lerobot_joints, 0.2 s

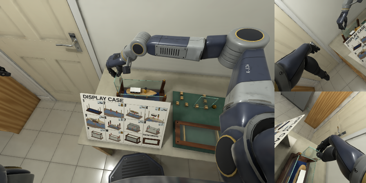R joints 24 91 -99 84 94 -40 -11, 529 36 1069, 9 3 -100, 38 92 6, 0, tips 14 39 124, 24 53 126, 6 54 125, -10 41 59, -21 40 54. L joints 93 68 -43 101 99 -95 -26, 381 407 1231, 18 -11 -98, -85 49 -21, 96, tips 15 12 123, 21 -106 124, 4 -106 125, -13 -107 122, -28 -104 102. Torso joints 691. Base. Head -9 56. Camera 103 -9 1540, 54 -8 -83, -15 -99 0
{"right_j1.pos": 23.6, "right_j2.pos": 90.6, "right_j3.pos": -99.2, "right_j4.pos": 83.6, "right_j5.pos": 94.4, "right_j6.pos": -40.1, "right_j7.pos": -10.6, "right_grip.pos": 0, "right_thumb_x.pos": 14.5, "right_thumb_y.pos": 38.9, "right_thumb_z.pos": 124.1, "right_index_x.pos": 24.0, "right_index_y.pos": 52.5, "right_index_z.pos": 125.5, "right_middle_x.pos": 5.9, "right_middle_y.pos": 54.3, "right_middle_z.pos": 125.1, "right_ring_x.pos": -9.6, "right_ring_y.pos": 41.0, "right_ring_z.pos": 59.3, "right_little_x.pos": -21.2, "right_little_y.pos": 40.2, "right_little_z.pos": 53.5, "left_j1.pos": 92.7, "left_j2.pos": 68.1, "left_j3.pos": -43.4, "left_j4.pos": 101.4, "left_j5.pos": 99.1, "left_j6.pos": -94.8, "left_j7.pos": -25.8, "left_grip.pos": 100, "left_thumb_x.pos": 15.0, "left_thumb_y.pos": 12.0, "left_thumb_z.pos": 123.1, "left_index_x.pos": 21.1, "left_index_y.pos": -105.7, "left_index_z.pos": 124.2, "left_middle_x.pos": 4.0, "left_middle_y.pos": -106.2, "left_middle_z.pos": 125.3, "left_ring_x.pos": -12.5, "left_ring_y.pos": -106.9, "left_ring_z.pos": 121.5, "left_little_x.pos": -28.1, "left_little_y.pos": -104.4, "left_little_z.pos": 102.2, "t1.pos": 691.1, "forward.pos": 0.0, "left.pos": 0.0, "turn_left.pos": 0.0, "pan.pos": -8.5, "tilt.pos": 56.5}

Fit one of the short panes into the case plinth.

{"right_j1.pos": 23.2, "right_j2.pos": 90.2, "right_j3.pos": -99.0, "right_j4.pos": 83.1, "right_j5.pos": 95.0, "right_j6.pos": -40.7, "right_j7.pos": -12.6, "right_grip.pos": 0, "right_thumb_x.pos": 15.8, "right_thumb_y.pos": 45.8, "right_thumb_z.pos": 122.1, "right_index_x.pos": 23.3, "right_index_y.pos": 49.1, "right_index_z.pos": 124.1, "right_middle_x.pos": 5.8, "right_middle_y.pos": 52.0, "right_middle_z.pos": 124.0, "right_ring_x.pos": -9.7, "right_ring_y.pos": 41.2, "right_ring_z.pos": 59.2, "right_little_x.pos": -20.9, "right_little_y.pos": 40.1, "right_little_z.pos": 53.4, "left_j1.pos": 92.7, "left_j2.pos": 68.1, "left_j3.pos": -43.4, "left_j4.pos": 101.5, "left_j5.pos": 99.1, "left_j6.pos": -94.8, "left_j7.pos": -25.8, "left_grip.pos": 100, "left_thumb_x.pos": 15.0, "left_thumb_y.pos": 12.0, "left_thumb_z.pos": 123.1, "left_index_x.pos": 21.1, "left_index_y.pos": -105.7, "left_index_z.pos": 124.2, "left_middle_x.pos": 4.0, "left_middle_y.pos": -106.2, "left_middle_z.pos": 125.3, "left_ring_x.pos": -12.6, "left_ring_y.pos": -106.9, "left_ring_z.pos": 121.5, "left_little_x.pos": -28.2, "left_little_y.pos": -104.4, "left_little_z.pos": 102.2, "t1.pos": 691.0, "forward.pos": 0.1, "left.pos": -0.2, "turn_left.pos": 0.0, "pan.pos": -8.5, "tilt.pos": 56.5}
